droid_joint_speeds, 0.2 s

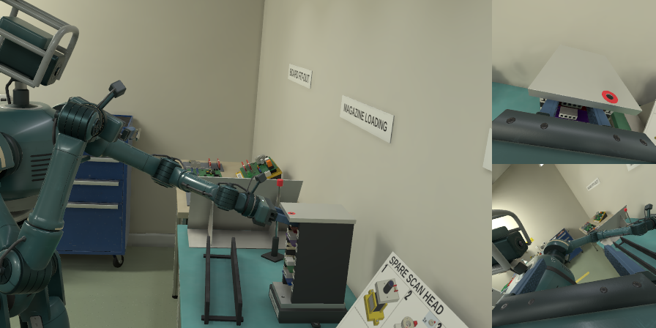R joints 55 26 -3 117 -56 86 11, 317 -95 588, -24 96 -12, 89 17 -42, 110. L joints 55 39 -61 84 -7 -60 -101, 697 321 279, 89 35 -28, 37 -93 0, 44. Torso joints 501. Base. Camera 906 -1201 798, -23 95 -23, 97 25 8

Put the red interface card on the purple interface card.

[0.00, 0.00, -0.01, 0.00, 0.00, 0.00, 0.00, 0.00, -0.13, 0.17, 0.01, 0.55, -0.01, -0.37, 0.02, 0.60, 0.000, 0.000, 0.000, 0.00]
